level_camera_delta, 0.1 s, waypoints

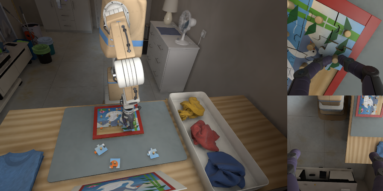R -390 189 858, 0 100 0, 19 0 -98, 126, tips 0 -74 146, 0 74 147. L -25 754 530, -1 100 1, 63 1 -78, 7, tips 0 12 146, 0 -12 146. Base. Camera 805, 7 68 73, 100 -10 0

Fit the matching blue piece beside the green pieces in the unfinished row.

R500500500500500500500 L500502500500500500493t500494497i500512495 B500500500
